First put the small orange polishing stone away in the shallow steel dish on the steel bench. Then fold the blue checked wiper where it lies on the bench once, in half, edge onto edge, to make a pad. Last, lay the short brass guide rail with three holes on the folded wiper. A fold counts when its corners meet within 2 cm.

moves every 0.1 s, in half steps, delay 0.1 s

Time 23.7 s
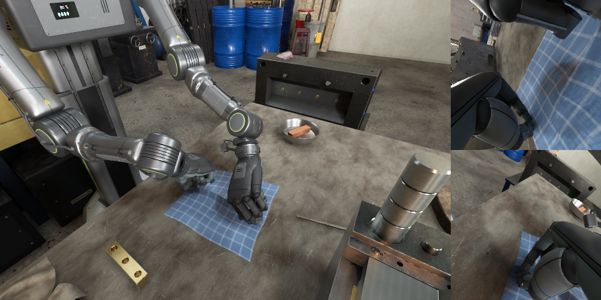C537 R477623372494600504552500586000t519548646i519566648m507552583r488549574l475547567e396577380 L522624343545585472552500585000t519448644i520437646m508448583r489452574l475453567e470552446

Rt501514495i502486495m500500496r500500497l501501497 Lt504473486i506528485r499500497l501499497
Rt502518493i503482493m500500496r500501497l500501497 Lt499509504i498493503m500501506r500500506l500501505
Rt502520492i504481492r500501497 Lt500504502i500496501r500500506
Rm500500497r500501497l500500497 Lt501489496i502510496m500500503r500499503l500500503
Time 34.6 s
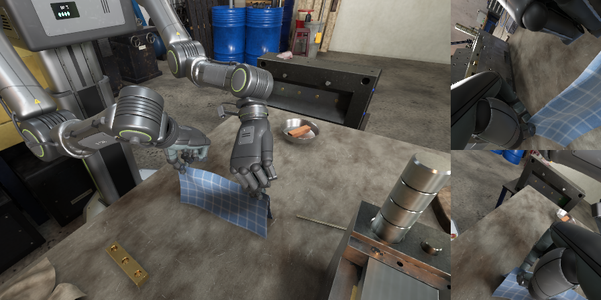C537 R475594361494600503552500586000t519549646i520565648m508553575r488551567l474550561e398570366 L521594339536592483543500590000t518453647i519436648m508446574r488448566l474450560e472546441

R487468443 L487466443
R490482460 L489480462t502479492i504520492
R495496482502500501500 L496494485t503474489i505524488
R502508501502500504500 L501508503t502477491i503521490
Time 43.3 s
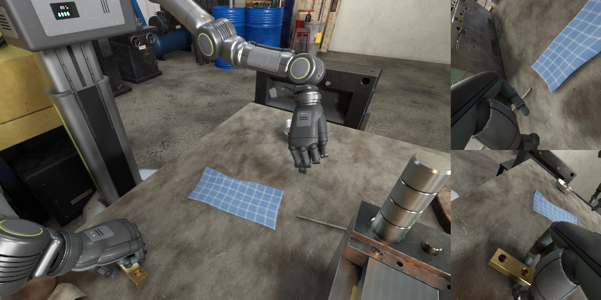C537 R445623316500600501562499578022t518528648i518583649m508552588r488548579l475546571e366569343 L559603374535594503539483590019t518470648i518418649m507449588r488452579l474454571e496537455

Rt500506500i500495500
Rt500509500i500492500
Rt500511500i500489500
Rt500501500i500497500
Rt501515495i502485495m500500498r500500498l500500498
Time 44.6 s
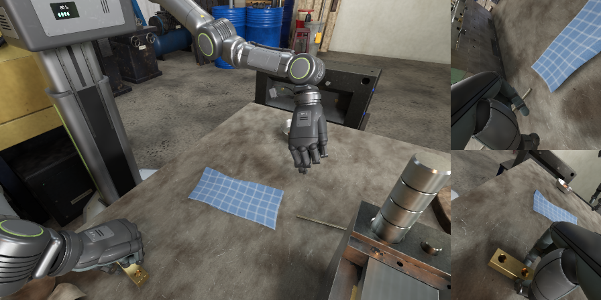C537 R445623316500600501562499578009t517537648i518575649m508552579r488548571l475548564e366569343 L559603374535594503539483590019t518470648i518418649m507449588r488452579l474454571e496537455

hold
Rm500501497r500501497l500501498
hold
R499494504
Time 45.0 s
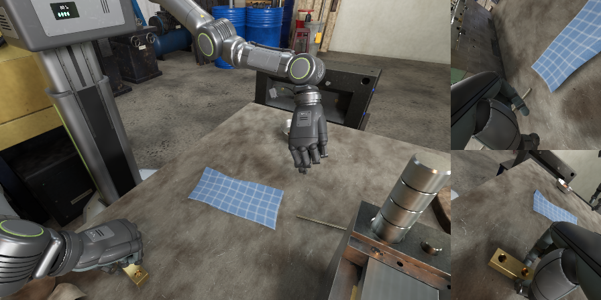C537 R445623316500600501562499578009t517537647i518575649m508553575r489549568l474549561e366569343 L559603373535594503539483590019t518470648i518418649m507449588r488452579l474454571e496537455

Rm500501499r499502499l500501499
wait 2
R501486503
R502476504
R509458511
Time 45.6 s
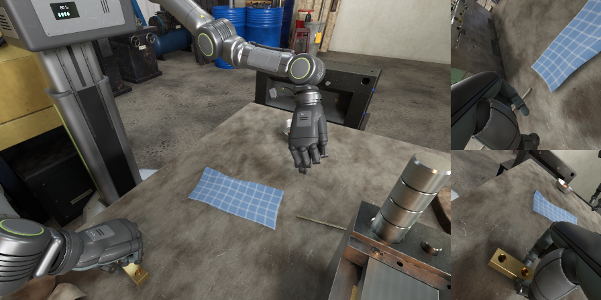C537 R445622316500600501562499578010t518537647i518575649m508554575r488551567l474550561e366569343 L559603373535594503539483590019t518470648i518418649m507449588r488452579l474454571e496537455

R523444520498498499500
R546436540500494500500
R568442557499492502500
R587460572500492500500
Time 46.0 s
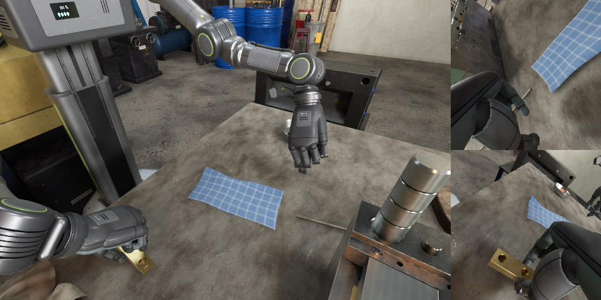C537 R452613321500600500560500580010t518537647i518575649m508554575r488551567l474550561e371568344 L558603373535594503539483590019t518470648i518418649m507449588r488452579l474454571e496537455

R597476578500492500500
R599488582500492500500
R600490585500492500500
R601492586500492500500
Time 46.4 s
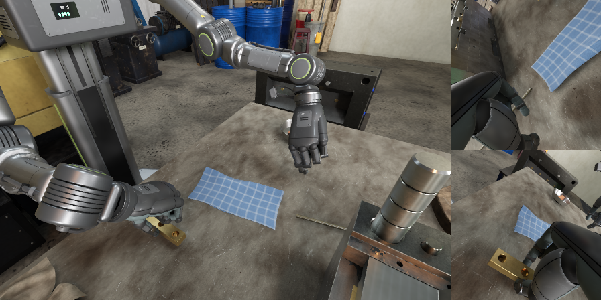C537 R468611335500600500556500583010t518537647i518575649m508554575r488551567l474550561e386568352 L559603373535594503539483590019t518470648i518418649m507449588r488452579l474454571e496537455

R601492586500492500500
R603494587498492499500
R601494586498492499500
R602494585499492497500
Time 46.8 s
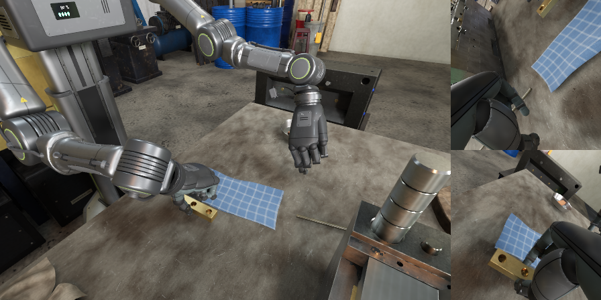C537 R486611349499600500552500585010t518537647i518575649m508554575r488551567l474550561e402565362 L559603374535594503539483590019t518470648i518418649m507449588r488452579l474454571e496537455

R597496581501492498500
R591502577501494498500
R579508569498494499500
R558508553
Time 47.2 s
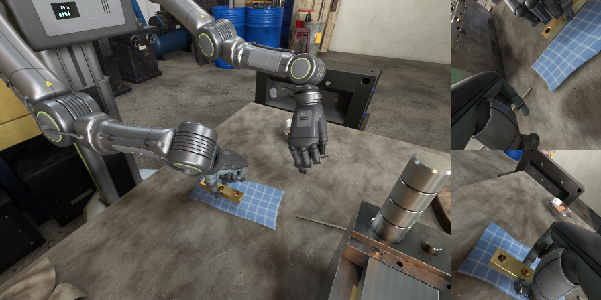C537 R502612362499600501549500587010t518537647i518575649m508554575r488551567l474550561e417558369 L559603374535594503539483590019t518470648i518418649m507449588r488452579l474454571e496537455

R539506535
R518502519
hold
hold
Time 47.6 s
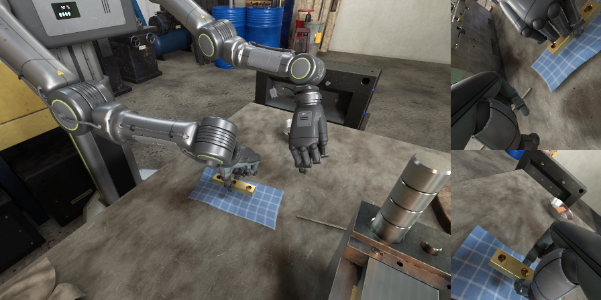C537 R508614367500600500548500588010t518537647i518575649m508554575r488551567l474550561e421554372 L559603374535594503539483590019t518470648i518418649m507449588r488452579l474454571e496537455

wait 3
R497494501
R496494499
hold
hold
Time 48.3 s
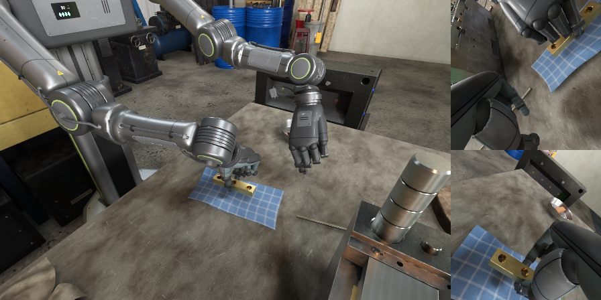C537 R508614367500600500548500588010t518537647i518575649m508554575r488551567l474550561e421555371 L559603374535594503539483590019t518470648i518418649m507449588r488452579l474454571e496537455

hold
R497500501
R499508502
R499518502
R496526502
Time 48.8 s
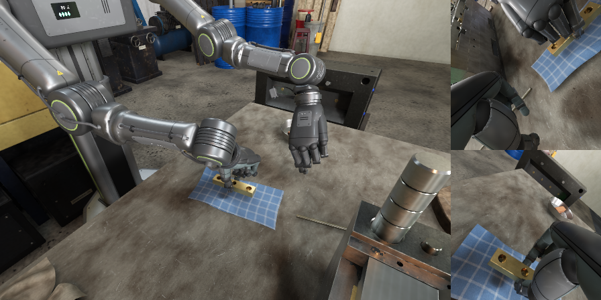C537 R508615367500600500548500588010t518537647i518575649m508554575r488551567l474550561e421554371 L559603374535594503539483590019t518470648i518418649m507449588r488452579l474454571e496537455

R496528502
R496524502
R496516502
R496510502t504531488i506469487r500500499
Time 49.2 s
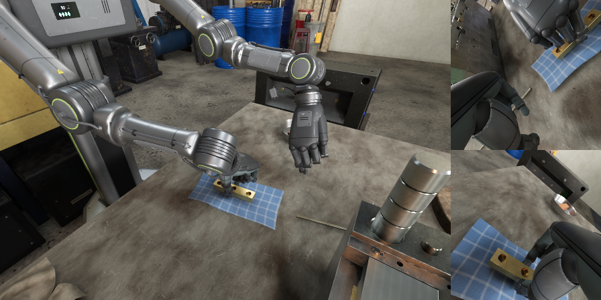C537 R508621367500600500548500588010t518537647i518575649m508554575r488551567l474550561e422553371 L559603374535594503539483590019t518470648i518418649m507449588r488452579l474454571e496537455

Rt501511497i502489497r500500499
R499498502t500499500i500501500r500500501
Rr500500501
Ri500501500
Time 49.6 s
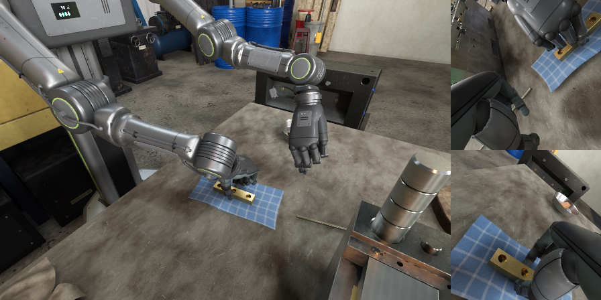C537 R508622367500600500548500588013t517535648i518577649m508554575r488551567l474550560e422553371 L559603374535594503539483590019t518470648i518418649m507449588r488452579l474454571e496537455

Rt500500499
Rt500498500i500502500
Rt500493500i500506500m500498503r500499502l501498502
Rm500499505r500498505l500499504 L496496502
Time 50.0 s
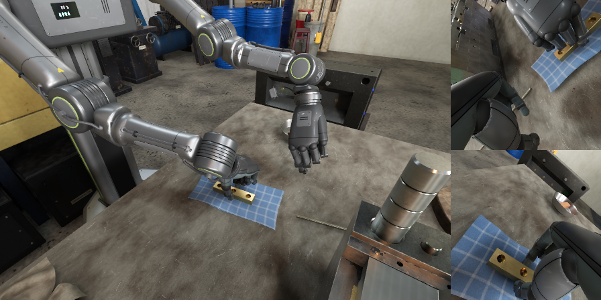C537 R508622367500600500548500588016t518533648i518579649m508554575r488551568l474550561e422553371 L559603374535594503539483590019t518470648i518418649m507449588r488452579l474454571e496537455

Rt500496500i500503500m500499507r500499504l501498507
Rt501500500i500499500m499500507r500497505
Rt500501500i500499500m499500507r500497504l500500504
Rm500500503r500498504l500500502
